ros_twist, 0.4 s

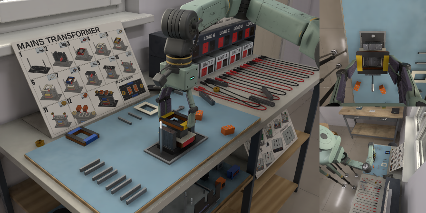R 566 230 103, 0 0 -100, 99 -14 0, 78. Base. Camera 168 894 512, 51 -74 -44, -83 -56 0

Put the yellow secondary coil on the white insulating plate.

twist: {linear: {x: 0.002, y: -0.003, z: -0.010}, angular: {x: 0.00, y: 0.00, z: 0.00}}
gripper: {position: 0.069}
cmd_vel: {linear: {x: 0.000, y: 0.000}, angular: {z: 0.000}}
